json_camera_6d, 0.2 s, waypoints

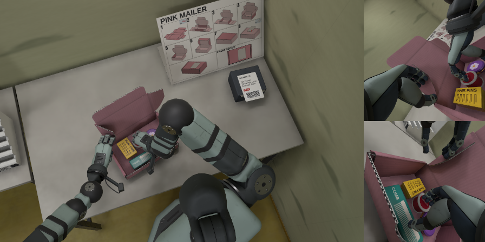R -145 99 1341, -2 31 95, -80 -57 17, 58, tips 13 4 105, 18 74 105, 3 75 105, -10 74 102. L -251 91 1253, 6 -23 97, -11 96 24, 36, tips 13 -15 104, 18 -64 105, 3 -63 105, -11 -64 102. Base. Camera 2143, 0 -33 -95
{"right": {"position": [-0.145, 0.099, 1.341], "rotation": [-0.597, 0.759, -0.259, -0.802, -0.573, 0.169], "gripper": 0.058, "thumb": [0.013, 0.004, 0.105], "index": [0.018, 0.074, 0.105], "middle": [0.003, 0.075, 0.105], "ring": [-0.010, 0.074, 0.102]}, "left": {"position": [-0.251, 0.091, 1.253], "rotation": [0.992, 0.120, -0.037, -0.108, 0.965, 0.241], "gripper": 0.036, "thumb": [0.013, -0.015, 0.104], "index": [0.018, -0.064, 0.105], "middle": [0.003, -0.063, 0.105], "ring": [-0.011, -0.064, 0.102]}, "base": [0.000, 0.000, 0.000]}

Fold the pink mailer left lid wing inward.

{"right": {"position": [-0.145, 0.102, 1.349], "rotation": [-0.597, 0.758, -0.263, -0.803, -0.563, 0.196], "gripper": 0.064, "thumb": [0.013, 0.004, 0.105], "index": [0.018, 0.074, 0.105], "middle": [0.003, 0.086, 0.107], "ring": [-0.010, 0.074, 0.102]}, "left": {"position": [-0.249, 0.086, 1.255], "rotation": [0.992, 0.123, -0.040, -0.110, 0.965, 0.240], "gripper": 0.037, "thumb": [0.013, -0.014, 0.104], "index": [0.018, -0.063, 0.105], "middle": [0.003, -0.065, 0.105], "ring": [-0.011, -0.064, 0.102]}, "base": [0.000, 0.000, 0.000]}
